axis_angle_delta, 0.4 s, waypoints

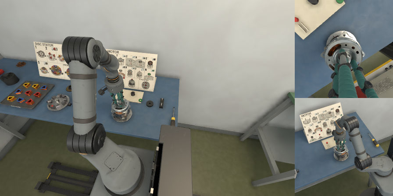R 231 -408 141, -1 0 -100, -100 -10 0, 37. Base. Camera -47 94 816, 12 -64 -76, -98 -18 0

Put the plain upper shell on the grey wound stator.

position: 0.1 0.2 0.0; rotation: -0.55 0.55 0.62 0.1; gripper: 1.4
